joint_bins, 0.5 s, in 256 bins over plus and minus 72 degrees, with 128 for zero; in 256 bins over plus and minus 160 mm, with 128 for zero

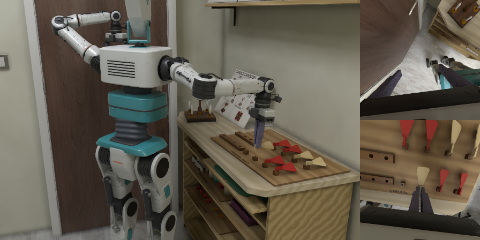R joints 96 132 -100 110 -94 90 14, 113 -600 930, -6 5 -100, -59 -81 -1, 5. L joints 17 124 16 124 137 -96 37, 262 326 1198, 0 0 -100, 0 -100 0, 128. Torso joints 409. Base. Camera -1308 -1155 1492, 79 53 -29, 56 -83 -1

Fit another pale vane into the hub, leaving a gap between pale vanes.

131 108 132 153 133 134 158 1 128 128 128 128 128 128 128 255 128 128 128 128
